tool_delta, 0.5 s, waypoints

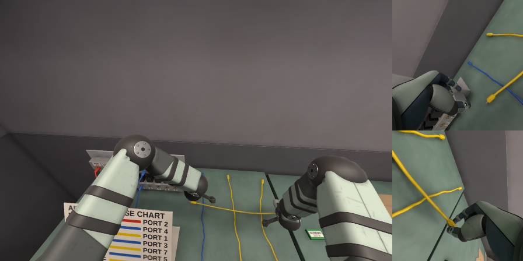R 410 711 292, 37 93 -6, 19 -2 98, 2, tips 14 29 104, 14 51 105, 6 38 52, -9 37 47. L -15 633 366, -14 99 3, -8 2 -100, 16, tips 13 -19 105, 13 -59 105, 6 -37 62, -8 -34 56. Base. Camera 1598, 0 58 82, 100 0 0

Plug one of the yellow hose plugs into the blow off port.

R500500500500500500498t501510497i501490497m500500500r500500500 L516496631501501510501t500499499i500500500m500500499r500501500 B500500500
